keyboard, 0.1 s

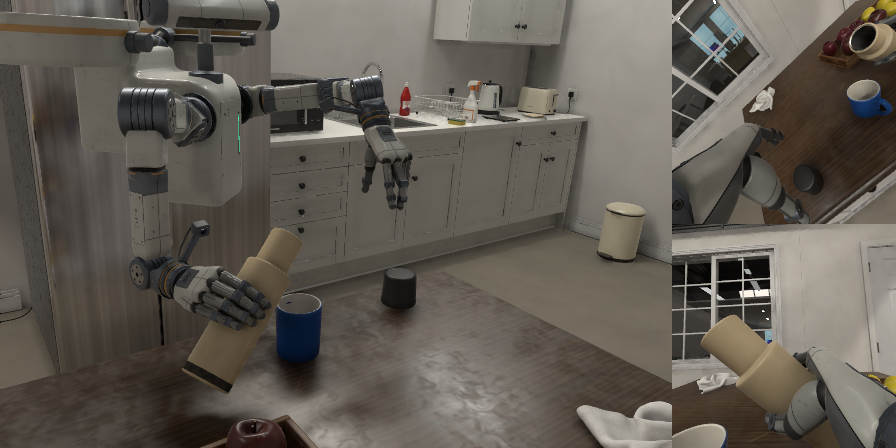R -101 408 773, 87 46 -19, 16 -64 -75, 54, tips 17 13 124, 21 83 125, 4 81 125, -12 83 121, -28 87 109. L 103 308 1101, 0 100 0, -46 0 89, 96, tips 15 13 123, 24 -106 124, 7 -107 125, -10 -40 66, -22 -39 60. Camera 539, 1 32 95, 100 -4 0

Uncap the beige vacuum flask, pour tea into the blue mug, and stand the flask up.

R> a1 f2 s1 k1 j1 x15
